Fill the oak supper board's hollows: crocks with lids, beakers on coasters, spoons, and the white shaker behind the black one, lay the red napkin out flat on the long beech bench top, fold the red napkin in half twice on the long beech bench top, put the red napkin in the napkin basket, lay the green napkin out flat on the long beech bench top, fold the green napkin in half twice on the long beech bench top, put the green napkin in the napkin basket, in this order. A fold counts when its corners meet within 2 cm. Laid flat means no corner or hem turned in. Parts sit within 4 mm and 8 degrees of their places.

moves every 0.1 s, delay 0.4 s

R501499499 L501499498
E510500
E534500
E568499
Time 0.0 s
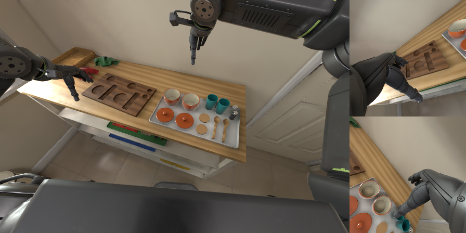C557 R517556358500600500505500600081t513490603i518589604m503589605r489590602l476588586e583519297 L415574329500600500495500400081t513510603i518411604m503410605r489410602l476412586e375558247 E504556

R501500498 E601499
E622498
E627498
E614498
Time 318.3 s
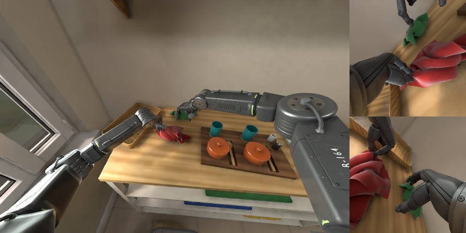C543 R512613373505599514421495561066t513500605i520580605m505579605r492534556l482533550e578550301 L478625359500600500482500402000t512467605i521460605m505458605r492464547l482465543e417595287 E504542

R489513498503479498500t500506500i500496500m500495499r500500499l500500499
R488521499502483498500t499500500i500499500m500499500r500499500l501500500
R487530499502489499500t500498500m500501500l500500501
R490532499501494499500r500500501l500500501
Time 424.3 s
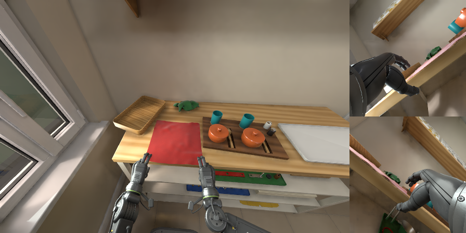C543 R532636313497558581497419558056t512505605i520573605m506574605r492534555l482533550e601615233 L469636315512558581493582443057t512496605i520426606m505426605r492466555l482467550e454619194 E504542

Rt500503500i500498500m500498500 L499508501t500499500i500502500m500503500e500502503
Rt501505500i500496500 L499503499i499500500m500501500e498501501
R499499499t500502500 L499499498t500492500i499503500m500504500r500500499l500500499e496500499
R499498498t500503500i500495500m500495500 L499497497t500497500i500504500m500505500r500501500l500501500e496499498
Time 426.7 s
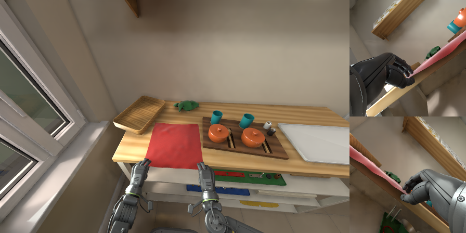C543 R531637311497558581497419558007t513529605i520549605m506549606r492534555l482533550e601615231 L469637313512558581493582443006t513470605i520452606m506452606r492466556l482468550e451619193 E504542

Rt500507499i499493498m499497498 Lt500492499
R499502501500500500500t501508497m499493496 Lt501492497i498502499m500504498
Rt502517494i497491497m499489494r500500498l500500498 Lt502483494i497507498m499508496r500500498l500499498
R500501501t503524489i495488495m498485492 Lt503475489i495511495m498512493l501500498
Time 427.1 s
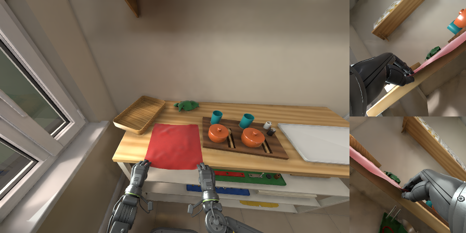C543 R531637311497558581497419558000t512534605i521544606m506546607r492534555l482533550e601615232 L469637313512557581493582443000t512469605i521459605m506458606r492466556l482468550e451618193 E504542

Rt504526488i495488494m498484492r500500497l501500498 Lt503474488i495512495m498512493r500500497l501500498
Ri495488494l501501498 Ll500500498
Ri498487494r500500498 Lr500500498l500500498
Rt505524489r500500498l500500498 Lt503474488r500500498l500500498
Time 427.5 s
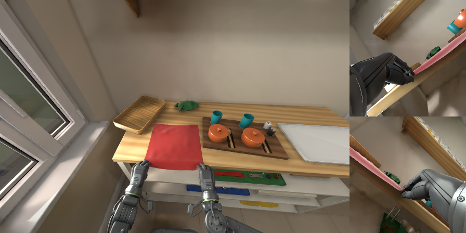C543 R531637311497558582497418558000t512535605i521541605m507545607r492534554l482533549e601615232 L469637313511557581493582443000t512468605i521459605m506460606r492466555l482467549e451619193 E504542

Rt505524489i495490496r500500498l500500498 Lr500500498l500500498
Rr500500498 Lr500500498
Rr500500498l500500498 Lr500500498l500499498
Ri500487494r500501498 Li495509496r500500498
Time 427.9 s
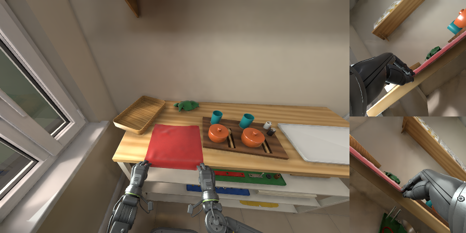C543 R531636311497558582497418558000t510536605i521540605m505543606r492534552l482534547e601615232 L469637313512557581493582443000t512467605i522461604m505460605r492466552l483467547e451619193 E504542

Rl500501498
Rr500501499 Lr499499498l500499499
Ri497489495r500501499
hold
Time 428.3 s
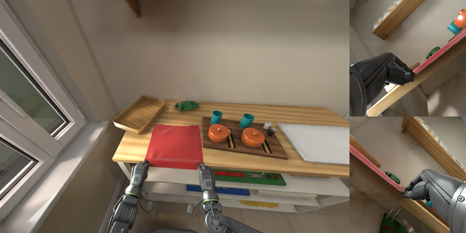C543 R531636311497558581497419558000t508536605i515541605m505543606r492534549l482534544e601615232 L469637313512557581493582443000t512467605i521462604m505461605r492466550l482467544e451619193 E504542

Re497502492 Lr500499499l500499499
R500501501r499501499e489507477
Re480511462 Lr500499500
R500501500e472513452 Lr500499500
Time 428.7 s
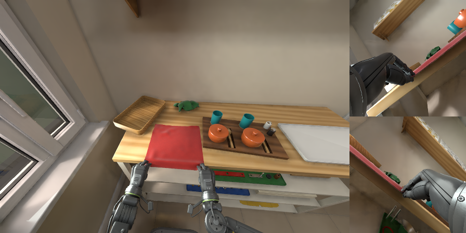C543 R531637311497558581497419558000t510536605i519540605m505541606r492535548l482535543e601615232 L469637313512557581493582443000t512467605i521462604m505461605r491466548l482466543e451618193 E504542

Re465513448
Re458511447
Re452509448
Re458506459
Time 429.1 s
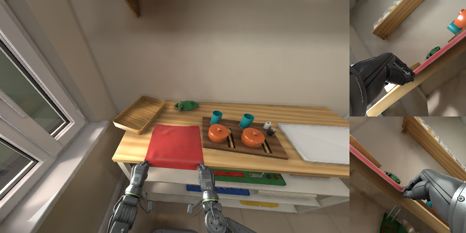C543 R531637311497558581497419558000t510536605i518540605m504541606r491536547l482535543e596618223 L469637313511558581493582443000t512467605i521462604m505461605r492465547l482465542e451618193 E504542

hold
hold
hold
hold
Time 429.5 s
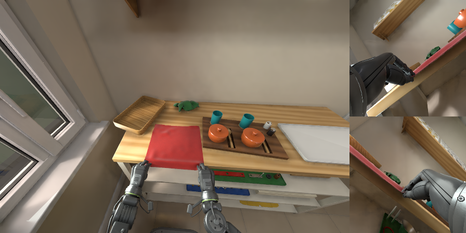C543 R530637311497558581497419558000t510536605i518540605m504541606r491536547l482535543e584622207 L469637313512557581493582443000t512467605i521462604m505461605r492464547l482465542e451619193 E504542

hold
hold
R501496502498500500500 L499496502499500501500
R502491503497500500500 L499491503497500501500
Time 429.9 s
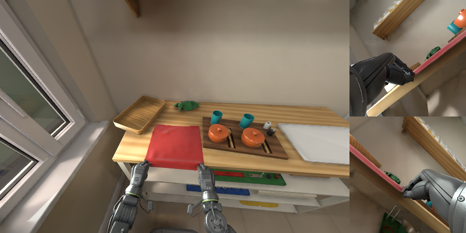C543 R531637311497558581497419558000t510536605i518540605m505541606r491536547l482535543e581622204 L469637313512557581493582443000t512467605i521462604m505461605r492464547l482465542e451619193 E504542

R503483506494500501500 L500482506494500502500
R503476509492500501500 L501476509491500502500
R503472514490500500500 L501472512488500502500
R502471518487499500500 L501472516486501503500
R502473521485498499500 L501472520484501503500
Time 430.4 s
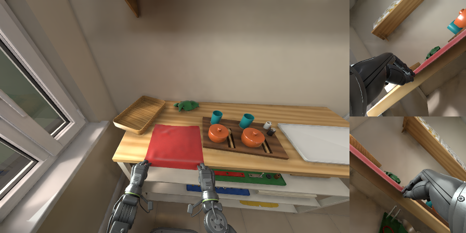C543 R531636311497560580497420560000t509536605i518540605m504541606r491536547l482535543e580622203 L469635314511559580492581442000t512467605i521461604m505461605r492464547l482465542e449619193 E504542

R501474524483497499500 L501473524483501503500e463517556
R501475526482496499500 L502475526482501503500e468516567
R501476527481496499500 L502476529482501504500
R501479530481496499500 L502479531482501504500m498512493
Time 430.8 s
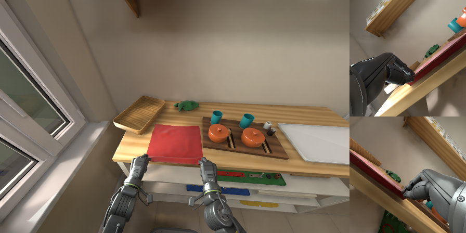C543 R532628315497568573498427568000t509537605i518540605m504541606r491536547l482535543e581624211 L469628318510569572491573432000t512467605i522461604m505460606r492464547l482465542e441622201 E504542

R501482532481496498500 L502481533482502504500
R502484534481496498500 L501484535482502504500
R502486534481496498500 L501486536482502504500
R501487535482495498500e501482565 L503488536482502503500e501490576
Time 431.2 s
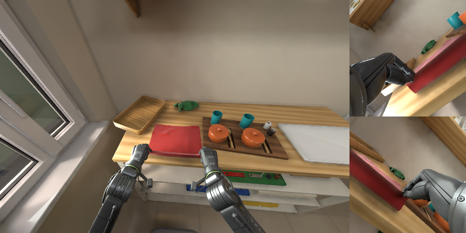C543 R532621323496580559496441580000t510537605i518540605m504541606r491536547l482535543e585625229 L470621325509581558488558420000t512466605i522461605m505460606r492464547l482465542e433627222 E504542

R501489536482495499500e524463572 L505489536483502503500e471472582
R503492537483496498500e536449572 L505492536484502503500e443451586
R505495537483498498500e533445565 L501496537484501504500e438439581
R507498537484499498500e519453553 L498501537484500504500e455441568
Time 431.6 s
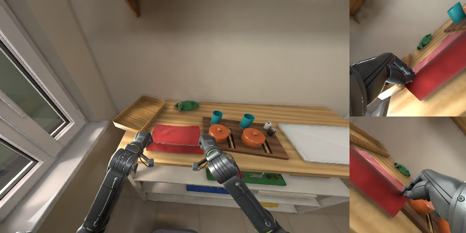C543 R532617333496591542492458590000t510537604i518540605m504541606r491536547l482535543e583622249 L470617336506591541485542410000t512466605i522461605m506460606r492464547l482465542e433627245 E504542

R506501536485500499500e506462543 L497504536485500503500t504475489e477451555
R505505535486499499500e499468537 L499506535486500502500e493461545
R504508535487499499500e496471533 L501508535488501502500e501467538
R504511534489500499500e495473529 L501512534489501502500e505472533
